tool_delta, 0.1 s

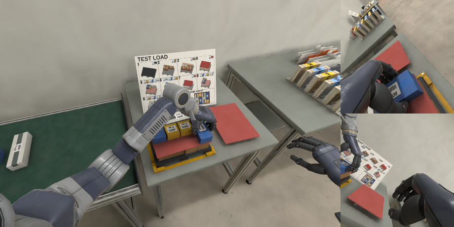R 406 472 270, -22 71 67, -22 -71 67, 23, tips 15 28 125, 21 65 126, 4 65 125, -12 66 121, -28 67 110. L 132 535 406, 0 100 0, -96 0 -29, 49, tips 15 -15 124, 21 -79 126, 4 -79 125, -13 -79 122, -28 -78 109. Base. Camera 643, 0 73 69, 100 0 0

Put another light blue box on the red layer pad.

R500500500500500500499t500500500i500500500m500499500r500500500l500499500 L499500505500500500485t500489499i500506500m500503500r500503500l500500500 B500500500
